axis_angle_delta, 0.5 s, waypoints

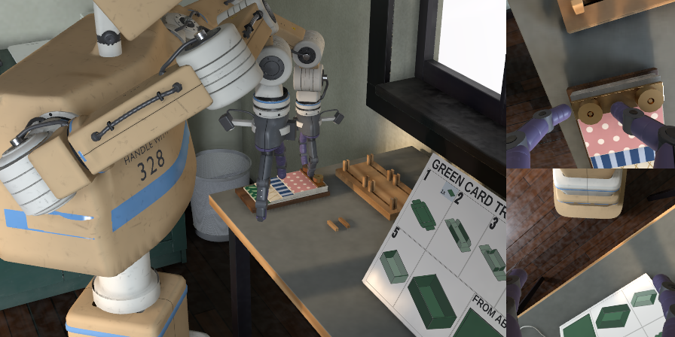R 283 22 313, 0 0 -100, 0 100 0, 126, tips 0 -74 146, 0 74 147. L 223 625 47, 0 0 -100, 44 -90 0, 40, tips 0 29 145, 0 -28 146. Base. Camera 588 -1194 1015, -24 85 -46, 97 26 -2

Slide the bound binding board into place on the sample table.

right position: 0.0 0.0 0.0
left position: 0.0 0.0 1.5; rotation: 0.93 0.36 0.11 0.2; gripper: 4.0; thumb: 0.0 0.0 0.0; index: 0.0 -0.1 0.0
base: 0.0 0.0 0.0
